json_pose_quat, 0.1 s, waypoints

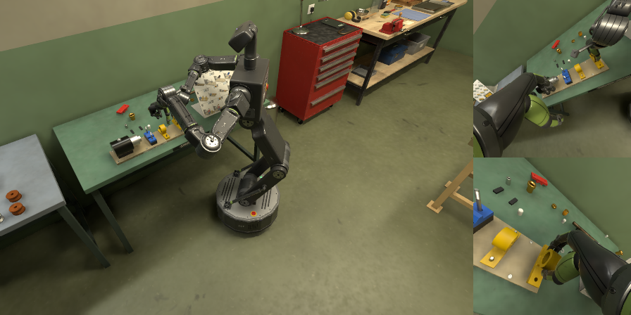R 478 34 935, 1 0 -100, 78 -63 0, 41, tips 16 17 124, 24 73 125, 7 74 125, -10 43 56, -22 42 51. L 399 322 1156, 0 0 -100, -87 49 0, 56, tips 15 -11 124, 23 -82 125, 6 -83 125, -10 -40 66, -22 -39 60. Base. Camera -190 1314 1980, 15 -69 -71, -98 -21 0
{"right": {"position": [0.478, 0.034, 0.935], "rotation": [0.001, -0.902, -0.433, -0.004], "gripper": 0.041, "thumb": [0.016, 0.017, 0.124], "index": [0.024, 0.073, 0.125], "middle": [0.007, 0.074, 0.125], "ring": [-0.010, 0.043, 0.056], "little": [-0.022, 0.042, 0.051]}, "left": {"position": [0.399, 0.322, 1.156], "rotation": [0.001, -0.503, 0.864, 0.000], "gripper": 0.056, "thumb": [0.015, -0.011, 0.124], "index": [0.023, -0.082, 0.125], "middle": [0.006, -0.083, 0.125], "ring": [-0.010, -0.040, 0.066], "little": [-0.022, -0.039, 0.060]}, "base": [0.000, 0.000, 0.000]}

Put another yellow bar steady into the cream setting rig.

{"right": {"position": [0.478, 0.035, 0.929], "gripper": 0.028, "thumb": [0.017, 0.044, 0.118], "index": [0.022, 0.060, 0.122], "middle": [0.006, 0.061, 0.122], "ring": [-0.009, 0.041, 0.057]}, "left": {"position": [0.399, 0.323, 1.156], "rotation": [-0.001, -0.505, 0.863, 0.002], "gripper": 0.057, "index": [0.023, -0.083, 0.125], "little": [-0.021, -0.039, 0.060]}}
